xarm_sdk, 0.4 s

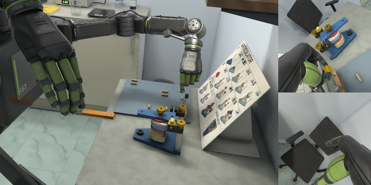R 357 -309 379, 0 0 -100, 86 -51 0, 96, tips 15 -12 123, 21 106 124, 4 106 125, -13 107 122, -28 104 102. L 563 241 137, -1 0 -100, -5 100 0, 6, tips 15 -32 124, 15 -61 125, 7 -45 63, -10 -42 56, -22 -41 51. Base. Camera 583 -726 645, -16 85 -49, 97 22 7
right.set_servo_cartesian([356.6, -308.7, 378.9, 179.9, 0.0, 59.6])
right.set_gripper_position(850)
right.move_thumb(15.0, -12.0, 123.1)
right.move_index(21.1, 105.7, 124.2)
right.move_middle(4.0, 106.2, 125.3)
right.move_ring(-12.5, 106.7, 121.6)
right.move_little(-28.1, 104.4, 102.2)
left.set_servo_cartesian([562.5, 241.1, 137.1, -180.0, -0.6, -177.2])
left.set_gripper_position(55)
left.move_thumb(14.9, -31.5, 124.2)
left.move_index(15.4, -60.9, 125.4)
left.move_middle(6.6, -44.7, 62.9)
left.move_ring(-10.1, -42.0, 56.3)
left.move_little(-21.7, -41.3, 51.1)
base.move(0.0, 0.0, 0.0)

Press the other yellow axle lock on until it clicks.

right.set_servo_cartesian([356.6, -309.1, 378.9, 179.9, 0.0, 59.6])
left.set_servo_cartesian([550.5, 154.0, 147.0, -179.3, -1.3, -179.2])
left.set_gripper_position(0)
left.move_thumb(16.8, -48.9, 118.5)
left.move_index(18.6, -44.3, 119.6)
left.move_middle(6.6, -44.7, 62.8)
left.move_ring(-10.6, -41.5, 56.8)
left.move_little(-21.1, -40.5, 51.8)
base.move(0.2, 0.0, 0.0)
